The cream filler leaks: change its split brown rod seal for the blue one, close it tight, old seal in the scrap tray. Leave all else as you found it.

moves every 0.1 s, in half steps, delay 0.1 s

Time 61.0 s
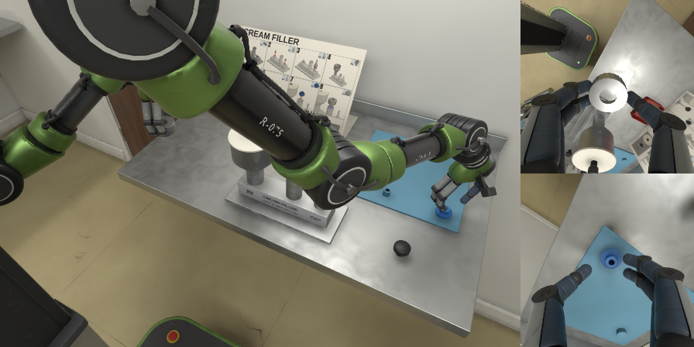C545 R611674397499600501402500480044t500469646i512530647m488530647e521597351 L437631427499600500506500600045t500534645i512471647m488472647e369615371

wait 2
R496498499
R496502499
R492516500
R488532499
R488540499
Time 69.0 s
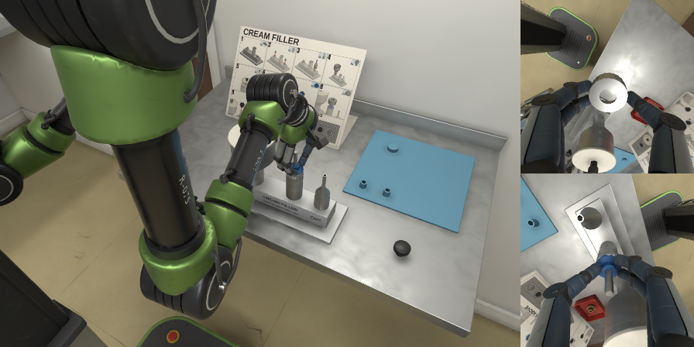C545 R515648406500600500425500434020t500483645i512518647m488521647e471615317 L436631427500600500506500600045t500534645i512471647m488472647e369615371

R497478497t500493499i500505499m500503499 Lt500474492i500521494m500522493
R497454497t500487501i500511500m500508500 L502496499t500473491i500522493m500523492
R499426496t500486501i500512500m500509500 L520484503500502500500t500474492
R501410494 L544468505502506500500
R508404494500502500500t500496500m500503500 L585450507502510500500
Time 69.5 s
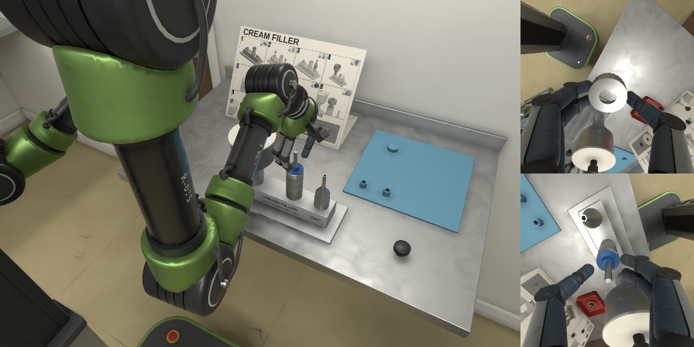C545 R515641406500600500425500434040t500471646i512528646m488528647e471615318 L438631428499600500507500600044t500532645i512471646m488473646e370615372

R519410488500506500500t500499500i500501500 L621436503500514500500
R544432474500514500500 L649430498500518500500
R571460454500526500500t500496500i500504500m500504500 L661430491500518498500
R601492433500536500500t500493500i500507500m500507500 L668438478500518498500
R619516420500544500500 L670448464500518498500
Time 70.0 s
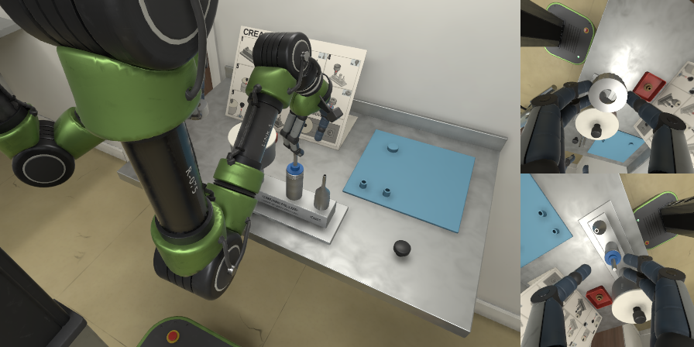C545 R522628402500600501420500440048t500467646i512532646m488532647e474615324 L462619429499600501516500599044t500533645i512471646m488473646e391613382

R627538414500546500500 L669462450500518498500
R627556414498546500500 L666476438500518498500
R627570414498544500500 L658496430499516498500
R626578416499542498500 L651516424499516498500
R625588420499540498500 L637542421499516498500
